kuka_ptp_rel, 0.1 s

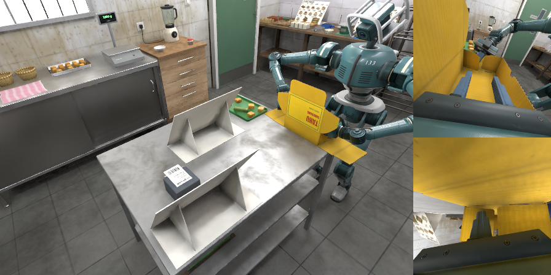R joints 74 64 -97 115 -98 17 -26, 477 -132 850, 46 71 -53, -88 40 -24, 0. L joints 79 43 -104 87 -1 49 -110, 467 32 899, -11 -98 -16, -99 11 0, 46. Torso joints 317. Base. Camera 1557 526 1634, -46 -65 -60, -79 61 -6

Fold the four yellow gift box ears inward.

R: PTP_REL {A1 0.49, A2 -1.84, A3 -0.23, A4 -1.21, A5 -1.61, A6 0.07, A7 2.11}
R: GRIP(0.4)
L: GRIP(46.7)
